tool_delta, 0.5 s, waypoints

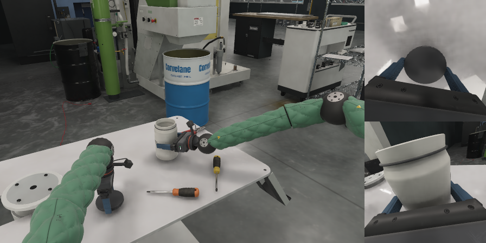R -90 609 1025, -90 15 41, 42 0 91, 100. L -276 666 708, 0 100 0, 16 0 -99, 99. Camera 695, -1 45 89, 100 2 0

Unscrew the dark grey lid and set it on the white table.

R495501503500500500491 L500500501500500500490
